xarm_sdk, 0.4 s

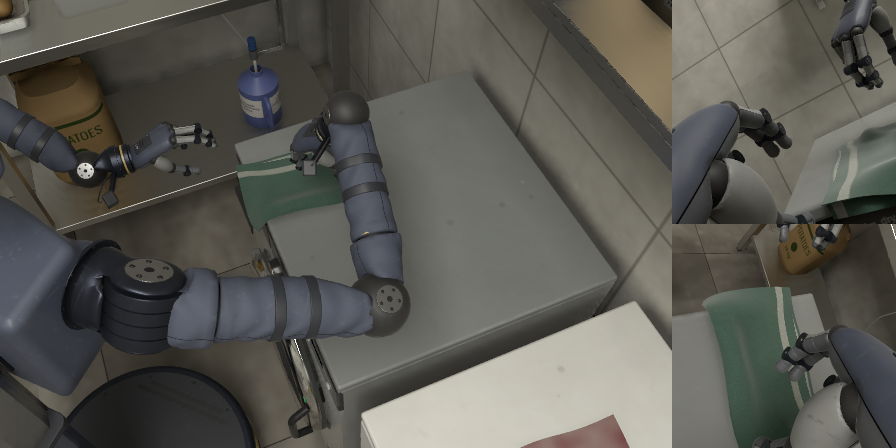R 515 -276 114, 13 -21 -97, 16 97 -19, 61, tips 15 9 124, 24 84 126, 6 84 125, -10 40 66, -21 39 60. L 493 -18 63, 47 -65 -59, -48 37 -79, 60, tips 15 -9 124, 23 -84 125, 7 -84 125, -10 -41 66, -21 -40 59. Camera -197 -629 1136, 50 23 -84, 39 -92 -2
right.set_servo_cartesian([515.0, -275.9, 114.1, -169.1, 9.0, 172.1])
right.set_gripper_position(537)
right.move_thumb(14.9, 8.7, 124.0)
right.move_index(23.9, 84.3, 125.5)
right.move_middle(6.5, 84.4, 125.5)
right.move_ring(-9.8, 40.1, 66.1)
right.move_little(-21.3, 39.4, 59.7)
left.set_servo_cartesian([493.4, -18.0, 63.5, -126.6, -8.2, -138.1])
left.set_gripper_position(529)
left.move_thumb(14.8, -9.4, 124.1)
left.move_index(23.4, -84.2, 125.1)
left.move_middle(6.6, -84.1, 125.0)
left.move_ring(-10.3, -40.6, 66.5)
left.move_little(-21.1, -39.6, 59.0)

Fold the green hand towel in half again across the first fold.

right.set_servo_cartesian([466.9, -199.9, 106.9, -150.9, 14.9, 196.8])
right.set_gripper_position(536)
right.move_thumb(15.0, 8.8, 124.0)
right.move_index(23.9, 84.4, 125.5)
right.move_middle(6.4, 85.2, 125.2)
right.move_ring(-9.9, 40.2, 65.6)
right.move_little(-20.8, 39.5, 58.8)
left.set_servo_cartesian([485.9, -25.2, 63.7, -126.6, -8.2, -137.0])
left.set_gripper_position(526)
left.move_thumb(14.8, -9.5, 124.2)
left.move_index(23.4, -84.2, 125.0)
left.move_middle(6.4, -83.4, 125.2)
left.move_ring(-10.4, -40.4, 66.0)
left.move_little(-21.4, -39.8, 58.5)
